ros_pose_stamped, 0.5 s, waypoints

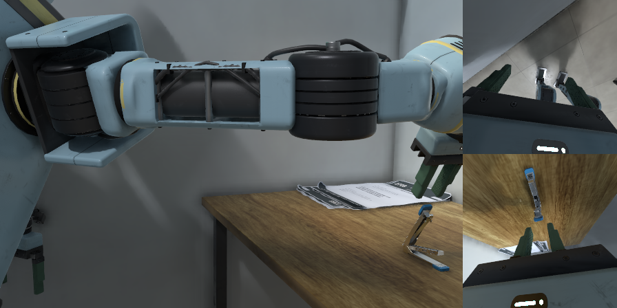R 456 -659 876, 36 35 -86, -70 71 0, 30. L 317 190 595, 0 0 -100, 0 -100 0, 110. Camera -429 -737 1055, 88 45 -14, 46 -89 0
right_pose: {position: {x: 0.4556, y: -0.6589, z: 0.8763}, orientation: {x: -0.365, y: 0.893, z: 0.099, w: 0.244}}
right_gripper: {position: 0.0303}
left_pose: {position: {x: 0.3172, y: 0.1904, z: 0.5953}, orientation: {x: 1.000, y: 0.000, z: 0.000, w: 0.000}}
left_gripper: {position: 0.1100}

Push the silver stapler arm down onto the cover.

right_pose: {position: {x: 0.4572, y: -0.6581, z: 0.8683}, orientation: {x: -0.372, y: 0.921, z: 0.045, w: 0.108}}
right_gripper: {position: 0.0003}
left_pose: {position: {x: 0.3174, y: 0.1905, z: 0.5953}, orientation: {x: 1.000, y: 0.000, z: 0.000, w: 0.000}}
